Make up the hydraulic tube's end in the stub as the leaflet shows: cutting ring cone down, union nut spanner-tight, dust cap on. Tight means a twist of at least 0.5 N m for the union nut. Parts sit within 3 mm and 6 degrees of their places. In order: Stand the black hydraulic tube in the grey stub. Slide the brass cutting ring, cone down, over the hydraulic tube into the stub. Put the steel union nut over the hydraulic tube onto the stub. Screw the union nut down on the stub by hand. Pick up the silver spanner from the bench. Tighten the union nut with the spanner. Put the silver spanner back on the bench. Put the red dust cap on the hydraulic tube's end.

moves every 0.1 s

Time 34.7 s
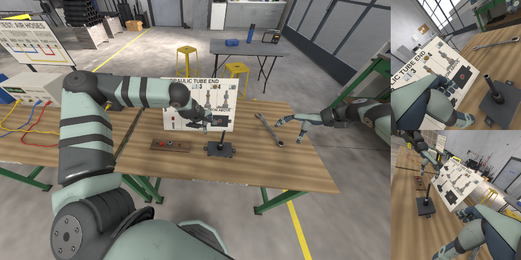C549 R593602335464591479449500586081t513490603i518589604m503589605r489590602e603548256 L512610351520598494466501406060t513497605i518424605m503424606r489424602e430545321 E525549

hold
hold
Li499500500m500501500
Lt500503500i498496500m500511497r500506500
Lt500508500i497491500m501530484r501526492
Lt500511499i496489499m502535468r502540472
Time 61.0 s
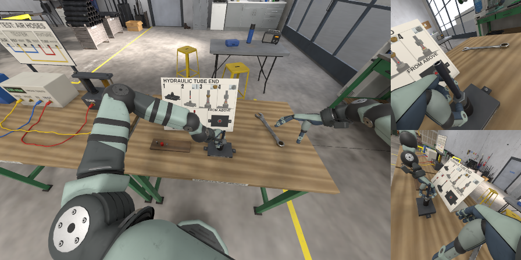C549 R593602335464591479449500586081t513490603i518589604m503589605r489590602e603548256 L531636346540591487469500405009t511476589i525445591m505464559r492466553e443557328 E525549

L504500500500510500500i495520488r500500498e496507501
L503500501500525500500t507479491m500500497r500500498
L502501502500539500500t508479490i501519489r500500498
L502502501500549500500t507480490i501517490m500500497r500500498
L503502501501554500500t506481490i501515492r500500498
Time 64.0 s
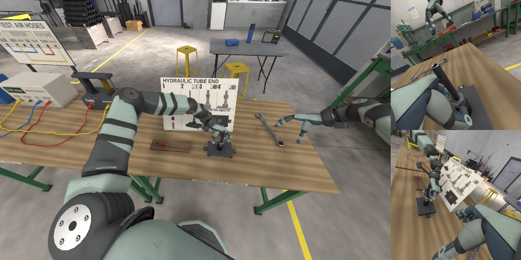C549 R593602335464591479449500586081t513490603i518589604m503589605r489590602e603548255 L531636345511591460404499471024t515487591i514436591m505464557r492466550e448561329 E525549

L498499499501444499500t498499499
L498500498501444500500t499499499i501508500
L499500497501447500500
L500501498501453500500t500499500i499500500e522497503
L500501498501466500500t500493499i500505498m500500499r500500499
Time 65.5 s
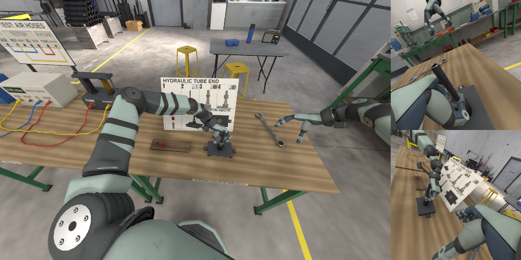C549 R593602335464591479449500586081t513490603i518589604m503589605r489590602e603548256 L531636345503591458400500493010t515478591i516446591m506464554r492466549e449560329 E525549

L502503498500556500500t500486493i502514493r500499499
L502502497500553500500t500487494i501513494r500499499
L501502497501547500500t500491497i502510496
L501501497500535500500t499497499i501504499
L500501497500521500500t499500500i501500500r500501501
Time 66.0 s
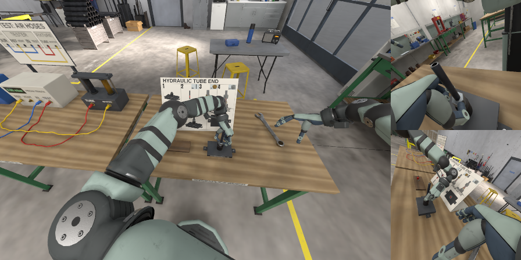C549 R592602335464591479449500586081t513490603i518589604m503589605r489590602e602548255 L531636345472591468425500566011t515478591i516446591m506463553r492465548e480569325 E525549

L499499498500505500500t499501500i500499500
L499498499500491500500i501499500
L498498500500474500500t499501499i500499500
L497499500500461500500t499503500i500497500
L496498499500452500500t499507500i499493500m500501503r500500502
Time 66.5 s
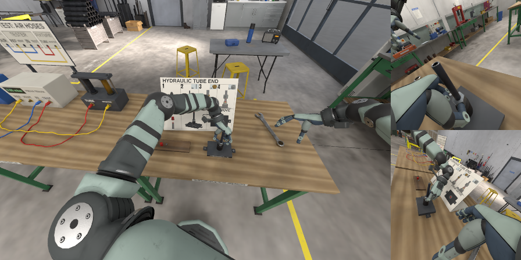C549 R592602335464591479449500586081t513490603i518589604m503589605r489590602e602548255 L531636345486591460405500532016t514481591i516443591m506463553r492466549e470563327 E525549

L496498499501447500500t498509500i498492500m500501506r500501504e429492508
L497498499501445500500t499505499m500501506r500501505e433502503
L497499499501445499500t500496499i499503500m500500507r500500505
L498500498501445499500t501491500
L498500498500445500500t501489500
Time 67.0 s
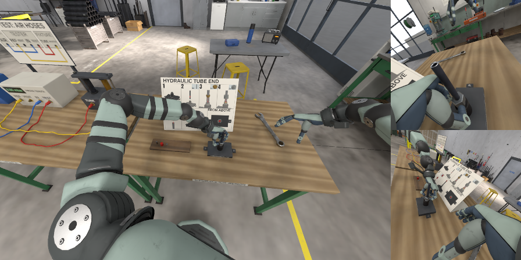C549 R593602335464591479449500586081t513490603i518589604m503589605r489590602e603548255 L531636345526591467422500437017t514481591i514440591m506464562r492466555e439562328 E525549

L499499498500448500500i500505500
L500500498501454500500i501505500
L501501499501467499500t500499498i501508497m500500499r500500499
L502501499501481499500t502490495i503514493m500500497r500500497
L501502500501496500500t503482491i504519488
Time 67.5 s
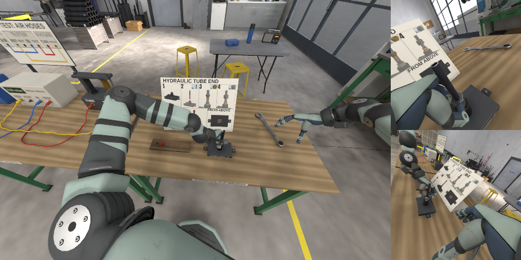C549 R592602335464591479449500586081t513490603i518589604m503589605r489590602e603548256 L531636346541590489472500404011t513478590i515445591m506464561r492466553e443559328 E525549

L500501499500510501500t502484493i503515491m500500497e492506500
L500501500500526501500t503482492i503516491m500500497r500500498
L501501500500539501500t502483492r500500498
L501501500500549500500t502484493i503515492m500500497r500500498
L502501500500554500500t502486493i503514492r500500498
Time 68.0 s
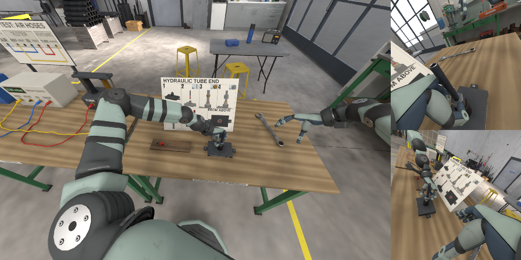C549 R593602335464591479450500586081t513490603i518589604m503589605r489590602e603548256 L532636346526591467422499438011t514478591i515445590m506464557r492466550e438561328 E525549

L502501500500557500500i503513493m500500497r500500498
L502501499500557500500t501488494i502512494r500500498
L503501498500556499500t501489494m500500498r500499498
L502501498500556499500t501490495i501511495m500499498
L502501498501552500500
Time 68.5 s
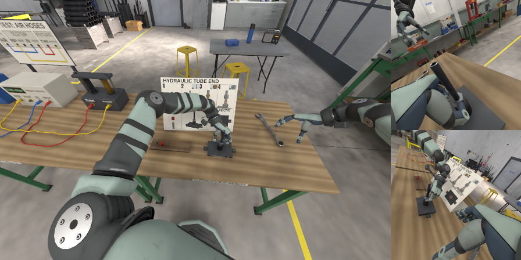C549 R593602335464591479449500586081t513490603i518589604m503589605r489590602e603548256 L531636345486591460406500533011t515478590i515445590m506463553r492465548e463562329 E525549

L502501497501546500500r500499499
L501500497500534500500t499490495
L500500497500522500500i501510495
L500500497500511500500
hold
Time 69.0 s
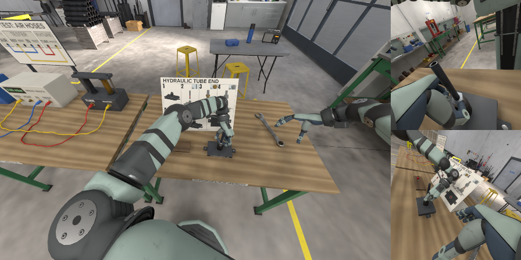C549 R592602335464591479449500586081t513490603i518589604m503589605r489590602e603548255 L531636345471591470428500570011t516478590i515445590m506463553r492464547e484571323 E525549

hold
L500500497501503500500t499492498i501507497
Lt500497499i501503499
L500499498500496500500t500501500i500499500
L499498500500485500500
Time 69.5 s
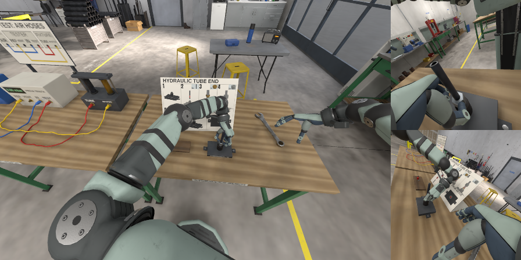C549 R592602335464591479449500586081t513490603i518589604m503589605r489590602e603548255 L531636345471591469426500568012t516479591i515445590m506463553r492464547e484571323 E525549

L499498500500470500500t499501499
L498498499500458500500t500501500i500499500
L496498499500451500500t499503500i499497500
L496498499501446500500t499507500i499493500m500501503r500501502e426496509
L497498498501444500500t499509500i499491500m500500505r500501504e430502502
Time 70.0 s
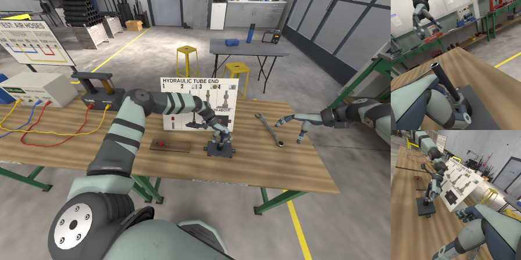C549 R592602335464591479449500586081t513490603i518589604m503589605r489590602e603548255 L531636345503591458400499491020t515484591i514440591m506463554r492465548e454562329 E525549

L497499499501444500500t499501500i500501501m500501509r500502508
L498499498501444499500t499500500
L498499498501444499500t499500500i500504501e480502497
L499500498500447500500i500505500
L500502498500453500500t500497499i500502499
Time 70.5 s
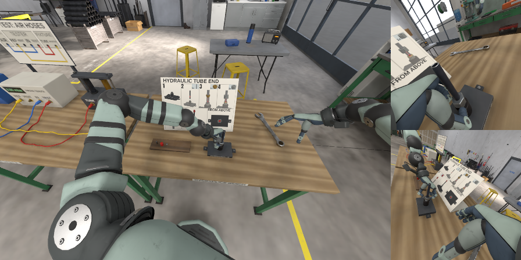C549 R593602335464591479449500586081t513490603i518589604m503589605r489590602e603548256 L531636346535591477446499416021t513487591i514441592m506464562r492466555e437562328 E525549

L501502498501466500500t501489497i502509496m500500498r500500499
L501501499501481500500t502481494i503515492m500500497r500500497
L500501499501496500500t502478492i504518489
L500501499500510501500t502482494i503517490m500500497e492506500
L500502499500526501500t502480492i504519489m500500497r500500498
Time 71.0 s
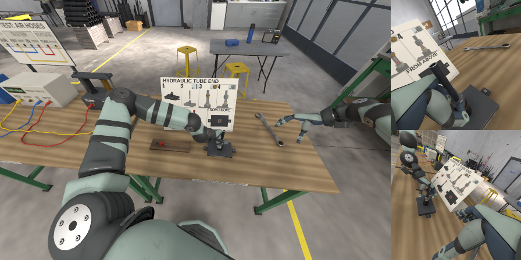C549 R592602335464591479449500586081t513490603i518589604m503589605r489590602e603548256 L531636346539591485466500406011t514478590i516445590m506464558r492466552e443560329 E525549

L501502500500540500500t503480491i504520488r500500498
L501502500500550500500t503480491i503521488m500500497r500500498
L502502500500556500500r500500498
L502502500501558500500t502482491i503519490m500500497r500500498
L502502499501558500500t501484492i503517491r500499498
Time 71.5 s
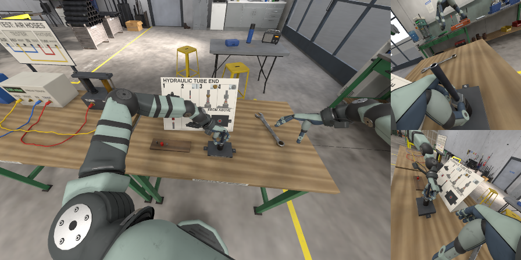C549 R593602335464591479449500586081t513490603i518589604m503589605r489590602e603548256 L532636346512591460404500472010t515478591i516446591m506464554r492466549e443562329 E525549

L502503498500558500500t501486493i502514493m500499498
L502503498500557500500t500489494i501512494r500499499
L502502498500553500500t500490495i502511495m500499499r500499499
L501502497500548500500t499493497i501508497
L501501497500535500500t499498499i500503499
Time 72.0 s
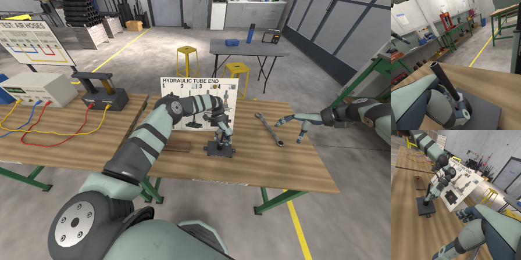C549 R592602335464591479449500586081t513490603i518589604m503589605r489590602e603548256 L531636345475591466420500560011t516478591i515446591m506463553r492465547e477566326 E525549

L500500497500521500500t499500500i499500500m500501501r500501501
L500499498501506500500t499501500i500499500
L499498499501491500500t499501500i500499500
L498498500500474500500t499501500i500499500
L497499500500461500500t499503500i500497500
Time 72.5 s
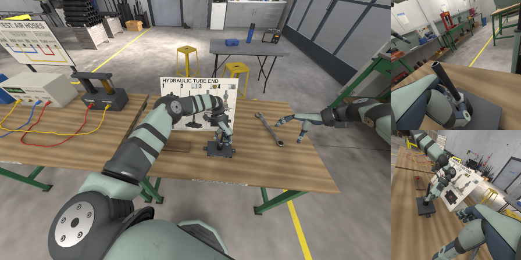C549 R592602335464591479449500586081t513490603i518589604m503589605r489590602e602548255 L531636345480591463412500547013t516480591i515444591m506464554r492466548e476566326 E525549

L497499500500452500500t498507500i499493500m500500502r500500502
L497498499500447499500t497509499i499492500m500500505r500501504e428497509
L496498499501445499500t498505499m500500505r500501505
L496499499501445500500t499496499i500503500m500500507r500500505
L498499499501445500500t501490500e461507496
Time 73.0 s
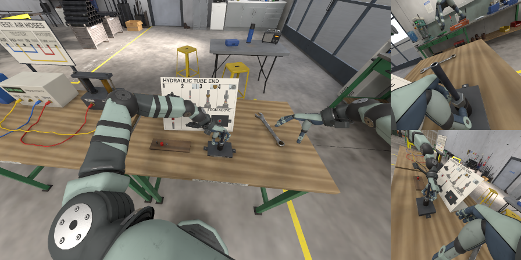C549 R593602335464591479449500586081t513490603i518589604m503589605r489590602e603548255 L531636345519591462411499454021t513485591i514439592m506464561r492466554e442563329 E525549

L499499498501445500500t502489500
L499500498500448500500t501492500i500505500
L500501498500454500500t500500499i500502499
L501501499501467499500t500496497i502510495m500500498r500500499
L502502499502481500500t502487494i504517491m500500497r500500497
